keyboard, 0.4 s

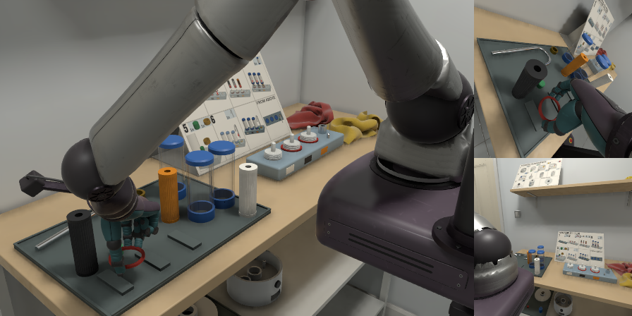R -180 428 598, 0 100 0, 8 0 100, 52, tips 15 13 125, 24 80 126, 6 80 126, -10 42 56, -22 42 51. Base. Camera 484, 0 39 92, 100 0 0

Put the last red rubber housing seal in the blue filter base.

> d72 r41 w52 q3 x15
